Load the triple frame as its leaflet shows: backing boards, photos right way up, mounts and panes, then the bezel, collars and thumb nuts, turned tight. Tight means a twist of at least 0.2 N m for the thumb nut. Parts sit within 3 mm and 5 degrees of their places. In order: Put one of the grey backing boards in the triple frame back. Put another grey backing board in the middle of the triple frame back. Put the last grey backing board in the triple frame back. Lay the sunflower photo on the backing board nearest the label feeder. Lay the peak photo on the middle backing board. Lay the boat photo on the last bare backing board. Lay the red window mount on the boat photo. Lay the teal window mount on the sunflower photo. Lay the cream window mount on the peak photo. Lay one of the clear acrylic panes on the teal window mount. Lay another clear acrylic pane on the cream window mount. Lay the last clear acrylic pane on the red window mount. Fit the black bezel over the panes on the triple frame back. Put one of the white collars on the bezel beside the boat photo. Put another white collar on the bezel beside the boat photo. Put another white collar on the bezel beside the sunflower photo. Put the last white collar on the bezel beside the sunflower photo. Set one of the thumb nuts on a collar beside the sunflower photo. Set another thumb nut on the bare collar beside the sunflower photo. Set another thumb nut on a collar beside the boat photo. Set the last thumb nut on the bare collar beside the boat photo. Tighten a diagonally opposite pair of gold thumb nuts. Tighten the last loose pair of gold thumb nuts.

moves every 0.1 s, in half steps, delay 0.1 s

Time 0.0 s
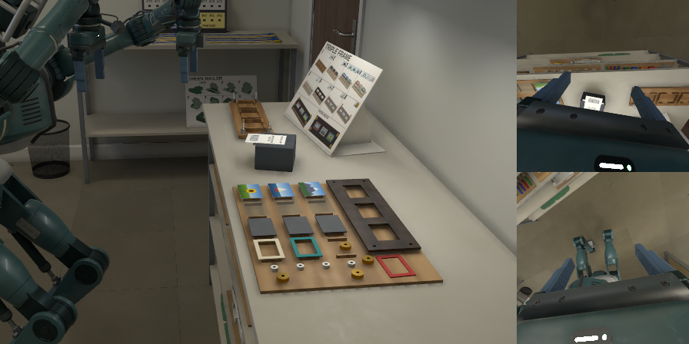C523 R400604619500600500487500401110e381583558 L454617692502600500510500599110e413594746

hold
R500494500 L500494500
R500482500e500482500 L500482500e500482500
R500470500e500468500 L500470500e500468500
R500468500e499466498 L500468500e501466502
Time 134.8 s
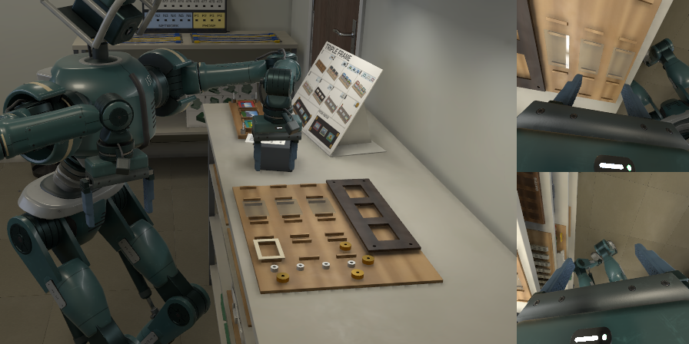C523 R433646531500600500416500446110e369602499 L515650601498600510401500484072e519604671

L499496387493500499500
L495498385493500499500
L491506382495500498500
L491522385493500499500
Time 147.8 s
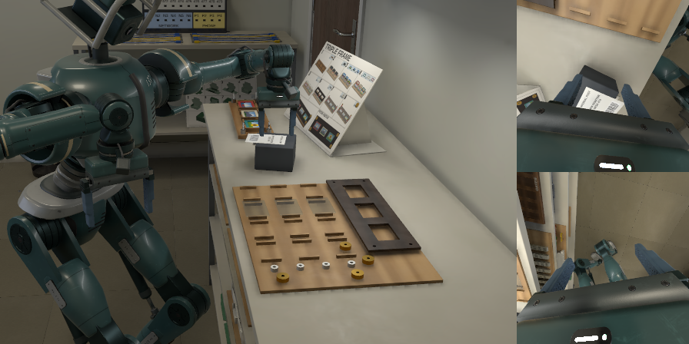C523 R433646531500600500416500446110e369602499 L517650661499600502401499484072e495615730

L476500392e573508407
L478500391e563484405
L478498391e556470405
L478496391e543462402
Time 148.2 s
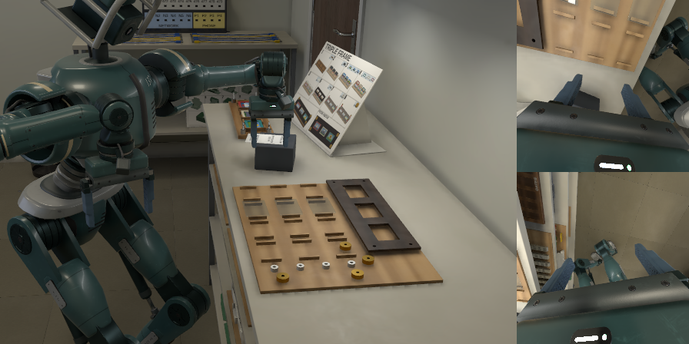C523 R433646531500600500416500446110e369602499 L512649638499600502401499484072e511616710

L478496391e536464397
L478506391e528480396
L480526395499498498500e520498398
L485550413
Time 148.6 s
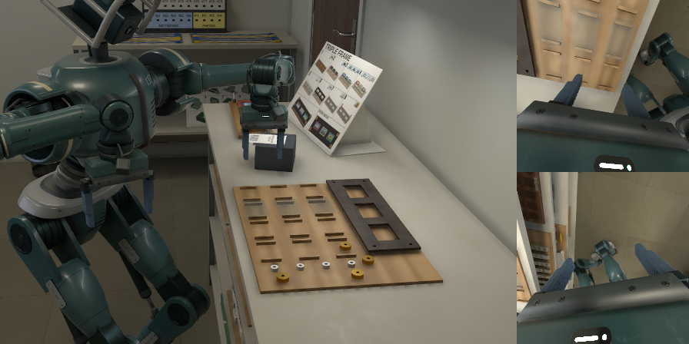C523 R432646531500600500416500446110e369602499 L507649615499600503401499484072e519609687

L494574438
L498586462
L498580483
L497554495
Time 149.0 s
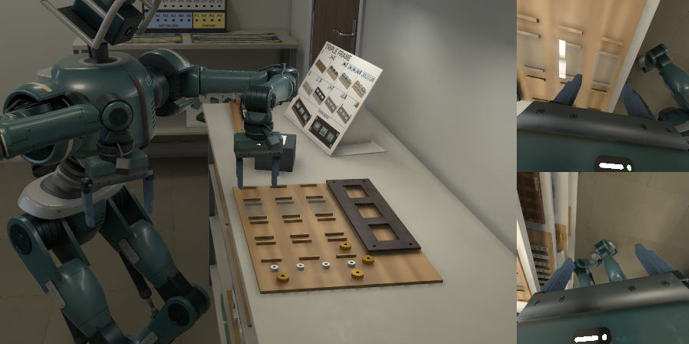C523 R433646531500600500416500446110e369602499 L505663601500600503401500483072e520615674

L499524498
L500506500
hold
hold
L501518502
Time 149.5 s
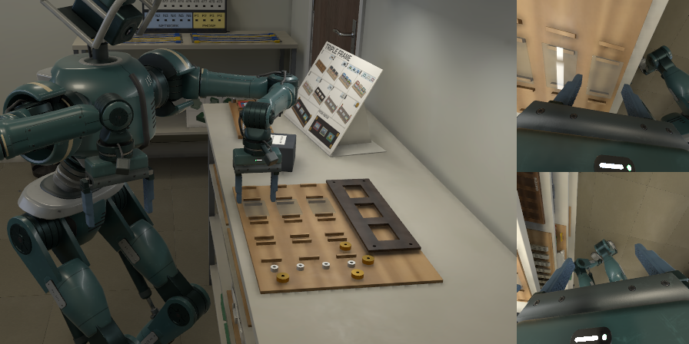C523 R433646531500600500416500446110e369602499 L504670600500600502401500483072e520618673

L500534504
L500532504
L500516500
L499506498
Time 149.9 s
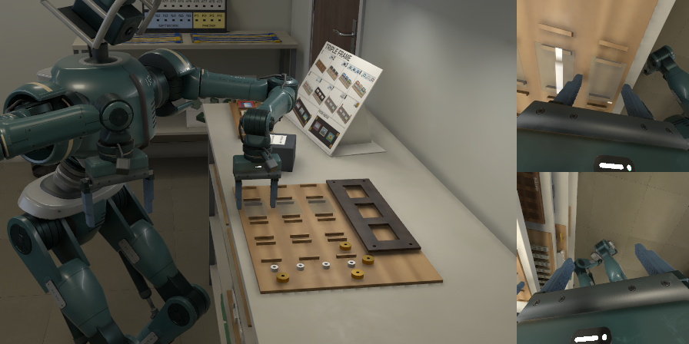C523 R433646531500600500416500446110e369602499 L504675601500600502401500483072e520621674

hold
hold
L500500500498502501475
hold
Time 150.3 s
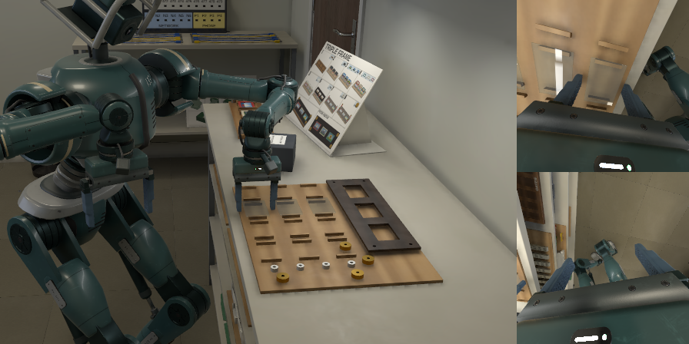C523 R433646531500600500416500446110e369602499 L504676601500600502401500483072e520621674

L501500502500500500500
hold
hold
hold
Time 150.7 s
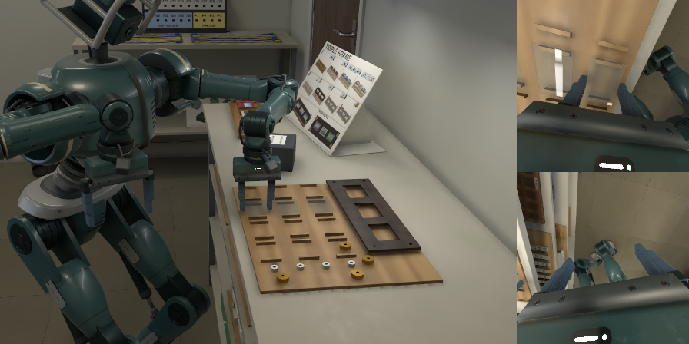C523 R433646531500600500416500446110e369602499 L504676601500600502401500484056e520621675

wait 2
L500470500
L500438504
L504412516
L505406531
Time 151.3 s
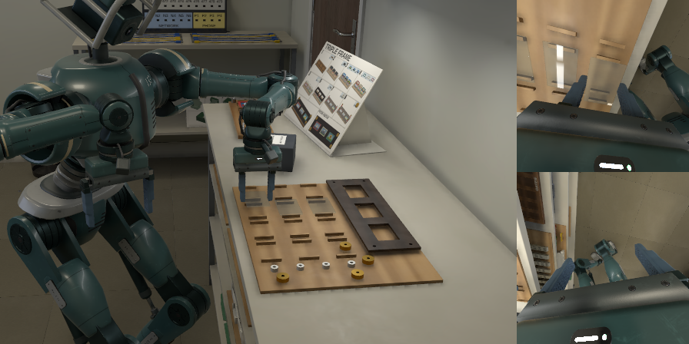C523 R433646531500600500416500446110e369602499 L504667602500600502401500484056e520618675

L510416553
L515436576
L519464594499500498500
L518482602
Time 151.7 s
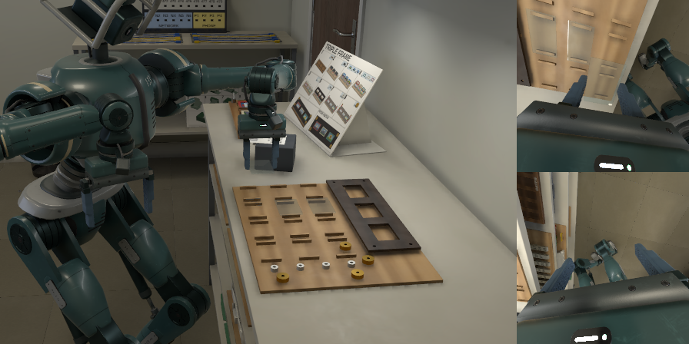C523 R433646531500600500416500446110e369602499 L507651614500600501401500484056e519611685

L520492605501500497500
L524496608501502497500e452498610
L524500609
L525502611499500498500
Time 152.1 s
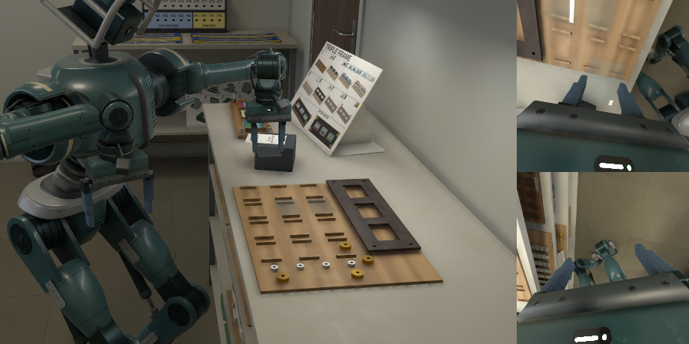C523 R433646531500600500416500446110e369602499 L512650636502600500401502485056e512611707

L525506611
L523504610501500497500
L516502611
L510500612501500497500
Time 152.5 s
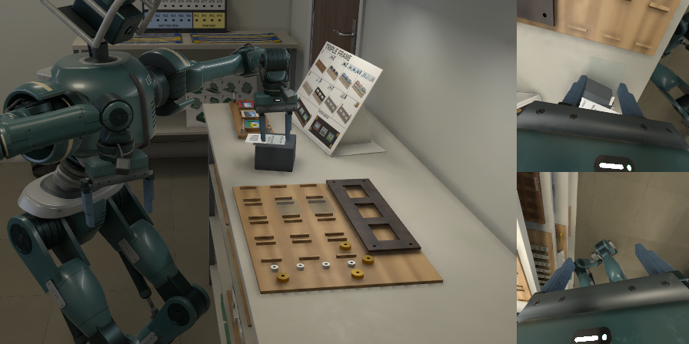C523 R433646531500600500416500446110e369602499 L517650660504600500401503484056e496612729

L502498610
L494494608500500496500e400506556
L488494609
L483496609499502498500
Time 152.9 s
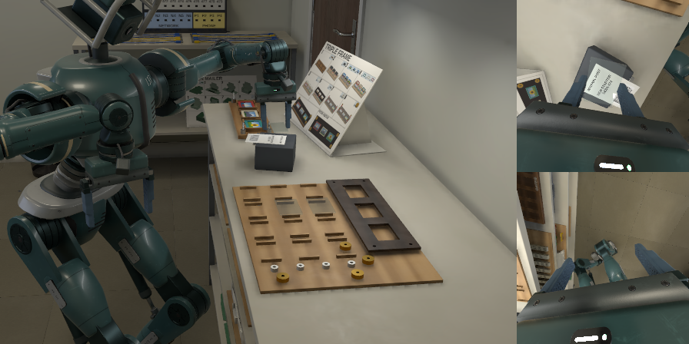C523 R433646531500600500416500446110e369602499 L518650683506600499401506485056e475612743

L481498612
L477500610499500498500
L474502609e396496510
L473502607501500497500e404494504
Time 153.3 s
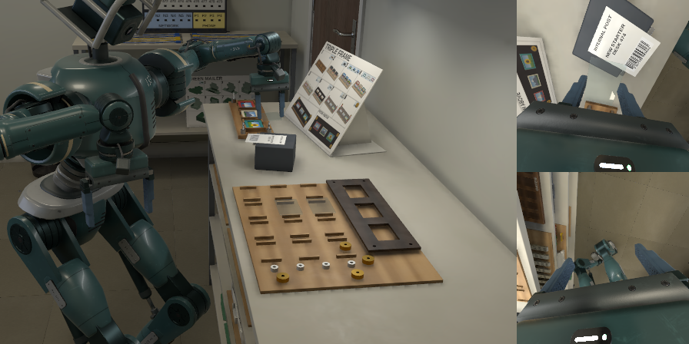C523 R433646531500600500416500446110e369602499 L514650706507600497401507485056e452614750

L473500607
L472500608501500497500
L472500608
L472502608499502498500e448510492
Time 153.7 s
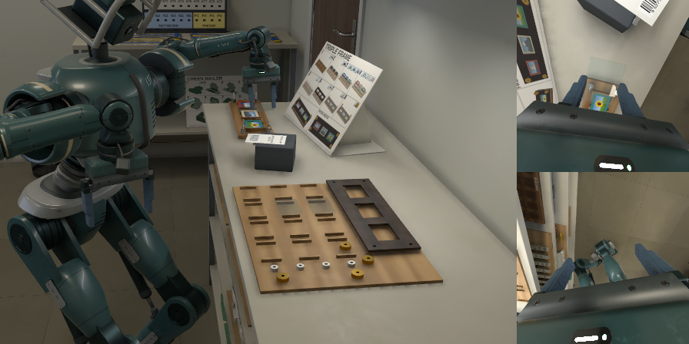C523 R433646531500600500416500446110e369602499 L508650729509600497401508485056e434614750

Re498494501 L474510600499502498500e458514493
L478522586500500496500e468516492
L483536566
L487546548
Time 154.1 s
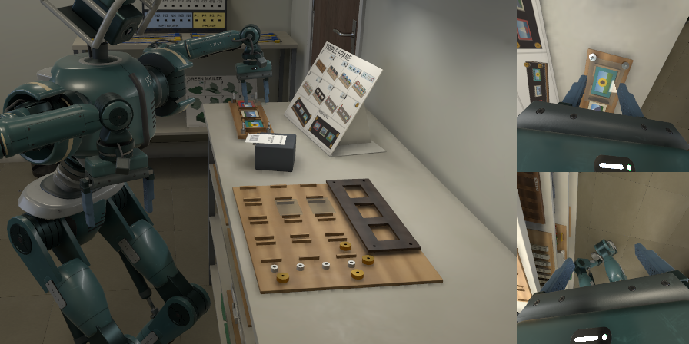C523 R433646531500600500416500446110e369601499 L503653749511599496402510486056e425616748

L493554533
L495560521
L498558510e496518497
L501550502e496520497
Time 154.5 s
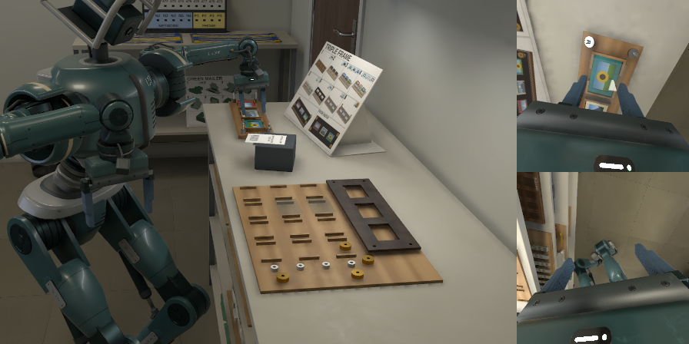C523 R433646531500600500416500446110e369602499 L502665755511599497402510486056e421619747

L502530499
hold
hold
hold
L500502500
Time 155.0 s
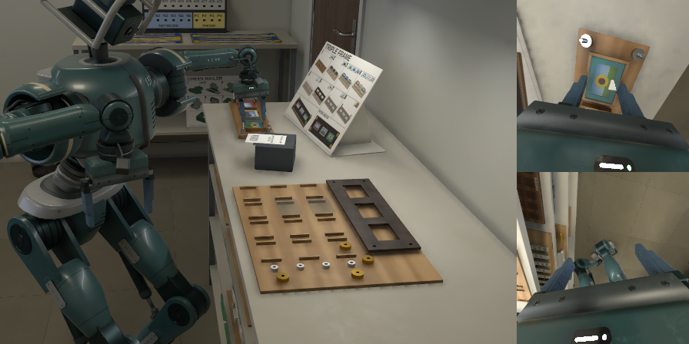C523 R433646531500600500416500446110e369602499 L502670755511599497402510486056e421621747

L501504502
L501508502
L500508500
L498506501503500501500
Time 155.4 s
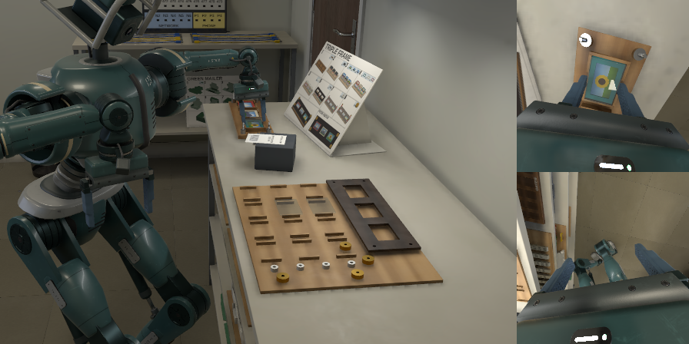C523 R433646531500600500416500446110e369602499 L502671755511599497402510486056e421621747

L499504503508500502500
L498504501509500509500
L497504499507500512500
L499504498503500514500
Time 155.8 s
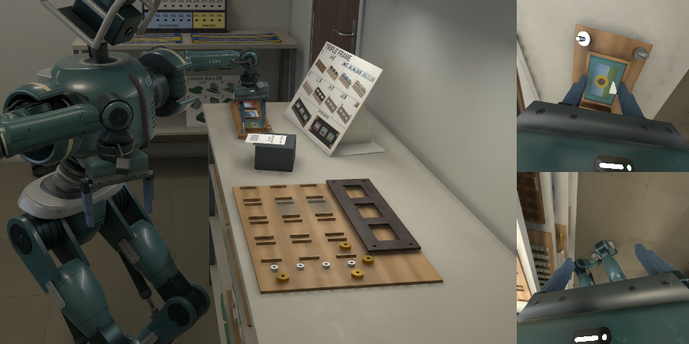C523 R433646531500600500416500446110e369602499 L502672755507600502401507486056e422620747

L500504500500500513500
L500504500498500510500
hold
hold
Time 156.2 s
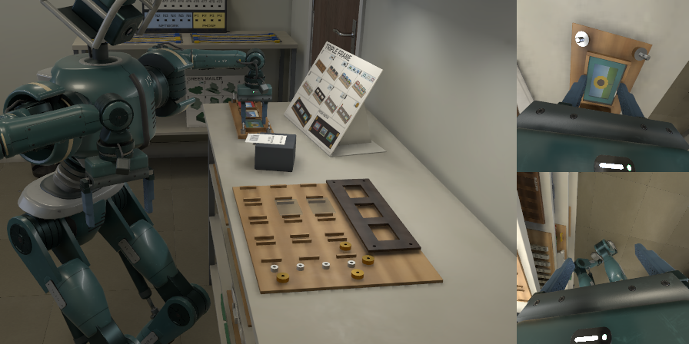C523 R433646531500600500416500446110e369602499 L502673755499600502401499486056e426618749

L500500500500500500514
L500500500500500500508
hold
L502478499
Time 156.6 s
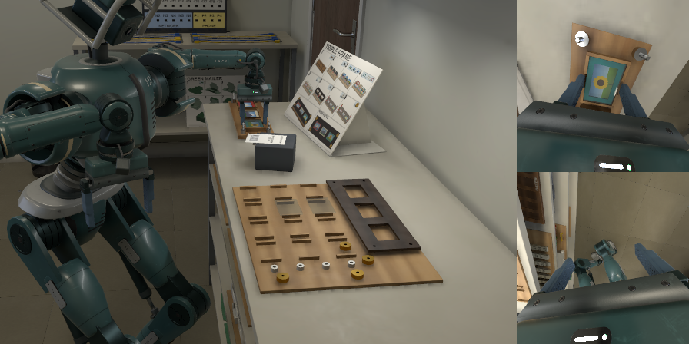C523 R433646531500600500416500446110e369602499 L502673755499600502401499486064e426618749

L504446500e505494502
L508420485
Re500498500 L511408465499500498508e513462502
L516418437500500500500e520454503
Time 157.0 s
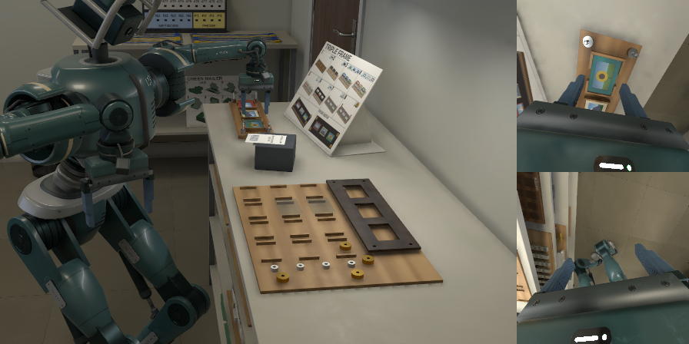C523 R433646531500600500416500446110e369602499 L503661753499600502401500486064e428616749

L522440414e526446502
L527468397e533458503
L530490391
L532500390
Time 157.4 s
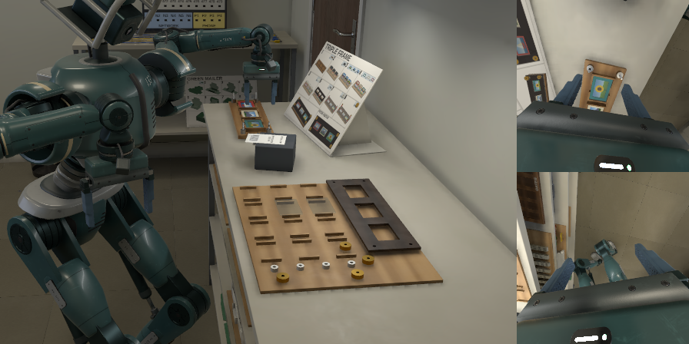C523 R433646531500600500416500446110e369602499 L507650735499600502401500486072e433606749

L536502393
L535500391
L535498388e593510496
L535500388499498498500e599518490
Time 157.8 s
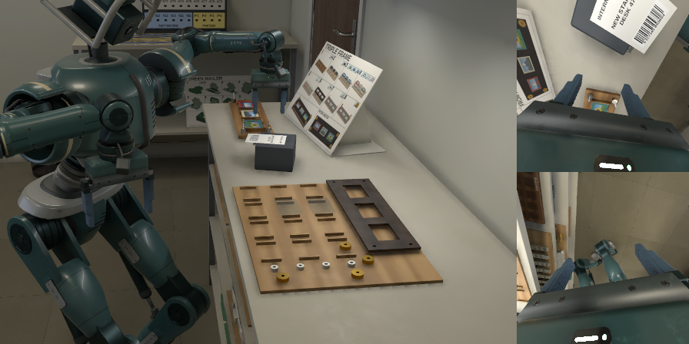C523 R433646531500600500416500446110e369601499 L514650712499600502401499486072e447605750

L534502386
L534500386
L534498386
L536496390
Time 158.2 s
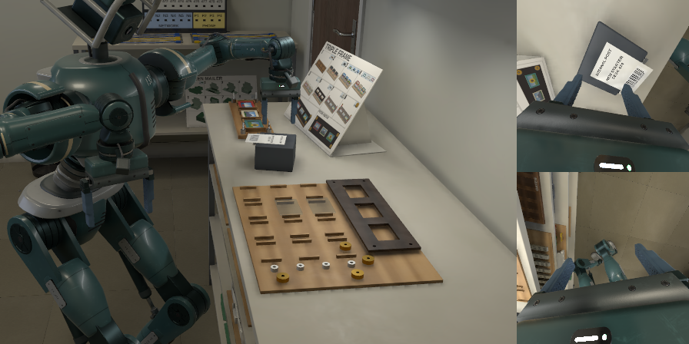C523 R433646531500600500416500446110e369601499 L521650688500600502401500485072e470608745

L536498393
L534498393
L532498390
L531500388e587516413
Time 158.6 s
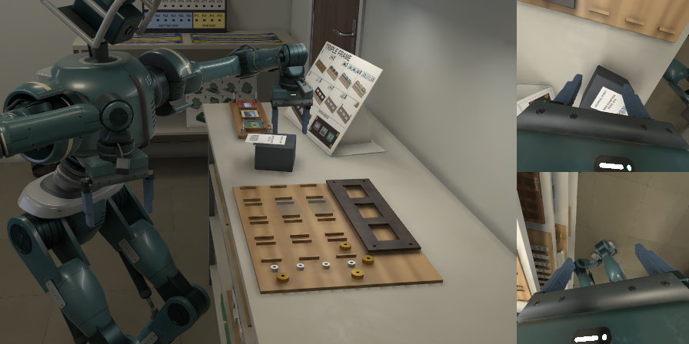C523 R433646531500600500416500446110e369601499 L528649665499600502401500485072e493614732

L528506387500498500500
L529504389
L533502387e557490404
L536500390e548474407
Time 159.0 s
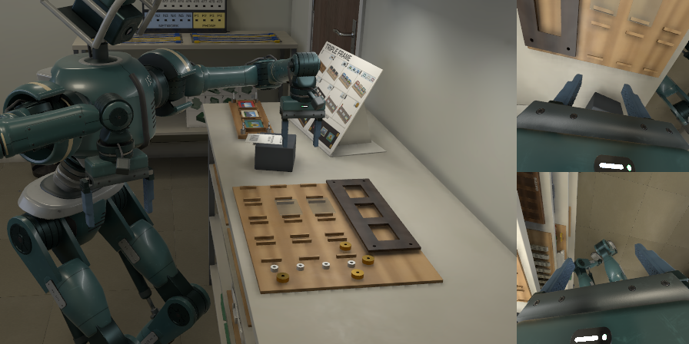C523 R433646531500600500416500446110e369602499 L534650641499600503401499484072e510618711

Re500502500 L537500392e537466408
L535512395e530484407
L532526399e522498409
L526556418
